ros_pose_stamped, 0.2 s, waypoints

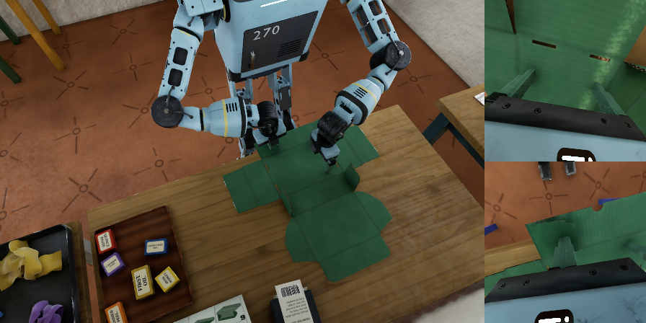R 335 -116 23, 0 15 -99, -3 99 15, 0. L 446 30 15, 0 0 -100, 100 3 0, 110. Base. Camera 869 -406 999, -46 14 -88, 35 94 -3
right_pose: {position: {x: 0.3355, y: -0.1163, z: 0.0225}, orientation: {x: -0.017, y: 0.997, z: 0.077, w: 0.001}}
right_gripper: {position: 0.0000}
left_pose: {position: {x: 0.4459, y: 0.0304, z: 0.0149}, orientation: {x: 0.695, y: 0.719, z: 0.000, w: 0.000}}
left_gripper: {position: 0.1100}
base: {forward: 0.0000, left: 0.0000, turn_left: 0.000}

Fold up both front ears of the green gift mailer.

right_pose: {position: {x: 0.3359, y: -0.1154, z: 0.0147}, orientation: {x: -0.017, y: 0.997, z: 0.077, w: 0.000}}
left_pose: {position: {x: 0.4391, y: 0.0467, z: 0.0244}, orientation: {x: 0.634, y: 0.773, z: 0.000, w: 0.000}}
left_gripper: {position: 0.0940}
base: {forward: 0.0002, left: 0.0001, turn_left: 0.000}
